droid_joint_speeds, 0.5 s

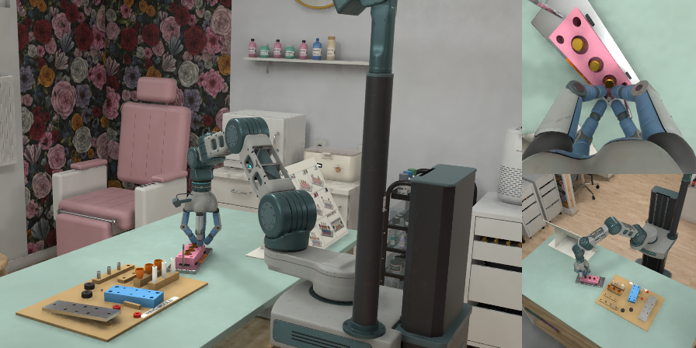R joints 7 21 43 76 0 61 32, 642 -243 906, 0 0 -100, 49 -87 0, 19, tips 0 -19 158, 18 0 157, 0 19 158, -19 0 157. Torso joints 592. Base. Camera -502 1385 1522, 49 -85 -20, -86 -50 3

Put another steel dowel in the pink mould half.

[-0.02, -0.06, -0.17, -0.15, 0.00, 0.33, 0.10, 0.88, 0.000, 0.000, 0.000, 0.000, 0.000, 0.000, 0.000, 0.000, 0.000, 0.000, 0.000, 0.000, 0.000, 0.000, 0.000, 0.000]
